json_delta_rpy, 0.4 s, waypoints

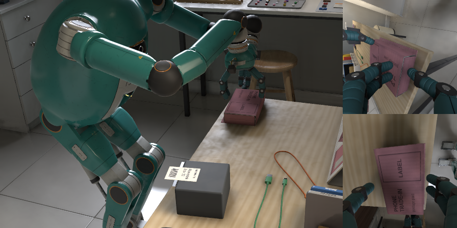R 533 -26 74, 10 4 -99, -99 -4 -10, 94, tips 0 -55 146, 12 55 147, -12 56 147. L 501 89 47, 11 -76 -65, -17 63 -76, 25, tips 0 22 145, 12 -20 146, -12 -21 147. Base. Camera 915 -1310 725, -39 79 -47, 91 41 -8

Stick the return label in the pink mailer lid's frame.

{"right": {"position": {"x": 2.7, "y": -65.1, "z": 25.8}, "rotation": {"roll": 9.2, "pitch": 4.7, "yaw": -10.3}, "grip": 0.56, "thumb": {"thumb_x": 0.0, "thumb_y": 8.1, "thumb_z": 0.1}, "index": {"index_x": 0.0, "index_y": -18.1, "index_z": 0.0}, "middle": {"middle_x": 0.0, "middle_y": -16.5, "middle_z": 0.0}}, "left": {"position": {"x": 0.0, "y": -0.3, "z": 0.0}, "rotation": {"roll": 0.1, "pitch": -0.1, "yaw": 0.0}, "thumb": {"thumb_x": 0.0, "thumb_y": 0.1, "thumb_z": 0.0}, "index": {"index_x": 0.0, "index_y": -0.1, "index_z": -0.1}, "middle": {"middle_x": 0.0, "middle_y": 0.5, "middle_z": 0.1}}, "base": {"forward": -0.1, "left": 0.0, "turn_left": 0.0}}
